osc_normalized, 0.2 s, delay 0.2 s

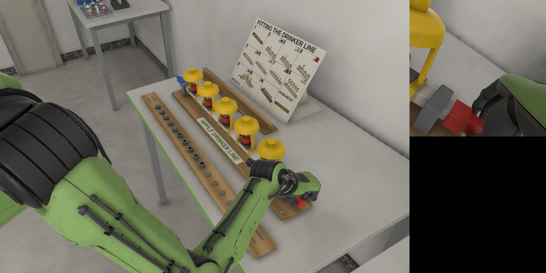R 555 -360 65, 11 -5 -99, 86 -49 13, 23, tips 17 28 124, 26 65 126, 7 66 125, -10 43 56. Base. Camera -49 -515 786, 61 47 -63, 57 -82 -7

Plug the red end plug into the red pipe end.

[0.002, 0.004, 0.000, 0.000, 0.000, 0.000, 0.62, -0.032, -0.201, 0.075, 0.034, 0.120, 0.038, 0.011, 0.094, 0.038, 0.000, 0.000, 0.000, 0.000, 0.000, -0.001]
